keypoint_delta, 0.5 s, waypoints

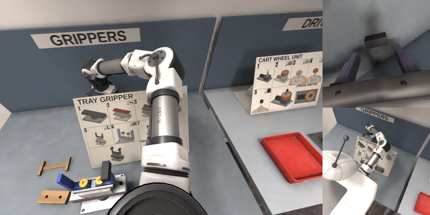R -267 557 556, 7 99 16, -93 0 37, 66. Base. Camera 625, 0 74 68, 100 0 0

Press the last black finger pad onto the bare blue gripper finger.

R500514501500499501499499499 B500500500
